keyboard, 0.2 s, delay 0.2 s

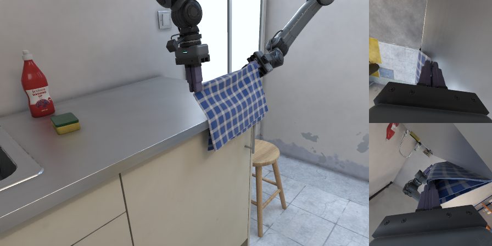R 224 198 988, -70 0 -71, 46 76 -45, 3. L 21 202 769, 7 99 -8, -71 10 70, 8. Base. Camera 1203, -2 38 93, 100 7 0

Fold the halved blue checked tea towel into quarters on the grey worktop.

R> a20 f13 w19 k5 l5 x3 L> a19 f11 w18 k1 l1 x2
